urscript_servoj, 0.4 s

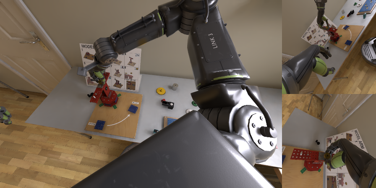R joints 114 27 -116 108 72 -48 64, 493 -19 1013, 0 0 -100, 88 48 0, 18, tips 14 30 124, 24 63 125, 6 62 125, -10 41 61, -22 40 55. L joints 84 83 -67 109 118 -78 -38, 388 328 1082, 0 0 -100, -42 91 0, 40, tips 15 -19 125, 23 -74 125, 6 -75 126, -10 -40 66, -21 -39 60. Torso joints 431. Base. Head -30 55. Camera 85 -34 1389, 49 -28 -82, -50 -87 0
servoj([1.9968, 0.4626, -2.0244, 1.8878, 1.2580, -0.8352, 1.1197]) # right
rq_move(207) # right
set_thumb([0.014, 0.030, 0.124]) # right
set_index([0.024, 0.063, 0.125]) # right
set_middle([0.006, 0.062, 0.125]) # right
set_ring([-0.010, 0.041, 0.061]) # right
set_little([-0.022, 0.040, 0.055]) # right
servoj([1.4705, 1.4562, -1.1617, 1.8968, 2.0594, -1.3559, -0.6683]) # left
rq_move(148) # left
set_thumb([0.015, -0.019, 0.125]) # left
set_index([0.023, -0.074, 0.125]) # left
set_middle([0.006, -0.075, 0.126]) # left
set_ring([-0.010, -0.040, 0.066]) # left
set_little([-0.021, -0.039, 0.060]) # left
set_torso([0.431])
set_base([0.000, 0.000, 0.0000])
set_head([-0.5201, 0.9624])

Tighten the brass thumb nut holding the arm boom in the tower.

servoj([2.0122, 0.2157, -2.0138, 1.8056, 1.2843, -1.3328, 1.9277]) # right
rq_move(251) # right
set_thumb([0.017, 0.043, 0.121]) # right
set_index([0.022, 0.057, 0.123]) # right
set_middle([0.006, 0.057, 0.123]) # right
set_ring([-0.010, 0.042, 0.057]) # right
set_little([-0.022, 0.041, 0.053]) # right
servoj([1.4682, 1.4563, -1.1633, 1.8968, 2.0586, -1.3522, -0.6701]) # left
set_thumb([0.015, -0.018, 0.125]) # left
set_index([0.023, -0.075, 0.125]) # left
set_torso([0.432])
